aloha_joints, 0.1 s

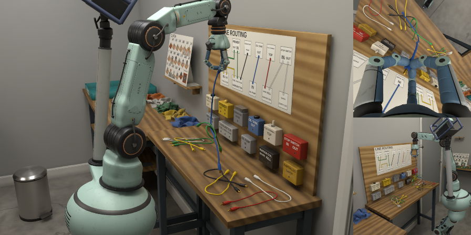R joints -17 3 72 -2 98 -83, 404 112 441, 0 0 -100, -17 98 0, 7, tips 0 -15 133, 6 0 128, -11 6 132. Torso joints 280. Base. Camera -278 -1259 714, 33 90 -29, 94 -35 -2
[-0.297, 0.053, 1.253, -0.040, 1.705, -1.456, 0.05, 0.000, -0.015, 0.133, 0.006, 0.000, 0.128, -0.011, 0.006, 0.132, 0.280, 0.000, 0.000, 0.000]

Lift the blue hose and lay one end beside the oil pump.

[-0.306, 0.049, 1.259, -0.039, 1.698, -1.447, 0.00, 0.000, -0.007, 0.127, 0.005, -0.001, 0.127, -0.005, -0.003, 0.125, 0.280, 0.000, 0.000, 0.000]
